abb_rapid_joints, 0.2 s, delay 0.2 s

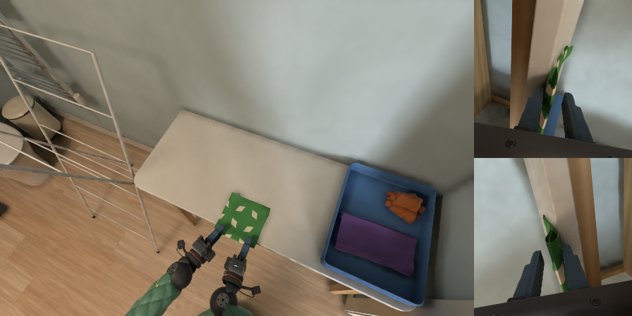R joints 2 21 -68 102 -71 -64 2, 505 62 16, 98 5 -19, -19 0 -98, 26. L joints -30 11 -11 111 -50 1 -34, 504 174 15, 95 -25 -18, 19 0 98, 26. Torso joints 932. Base. Camera 368 -44 953, 41 27 -87, 43 -90 -8
T_ROB_R: MoveAbsJ [2.3,20.6,-67.5,102.3,-70.9,-64.4,2.1], vmax, fine, tool0;
T_ROB_R: g_MoveTo 26.5;
T_ROB_L: MoveAbsJ [-30.1,11.0,-10.7,111.0,-49.6,0.5,-33.6], vmax, fine, tool0;
T_ROB_L: g_MoveTo 25.8;
Set_torso [931.8];
Set_base [0.0,0.0,0.0];

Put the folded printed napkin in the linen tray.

T_ROB_R: MoveAbsJ [2.2,20.5,-67.6,101.8,-71.2,-64.3,2.6], vmax, fine, tool0;
T_ROB_R: g_MoveTo 15.4;
T_ROB_L: MoveAbsJ [-30.3,10.6,-10.3,110.5,-49.7,1.2,-33.7], vmax, fine, tool0;
T_ROB_L: g_MoveTo 15.8;
Set_base [0.1,0.0,0.0];
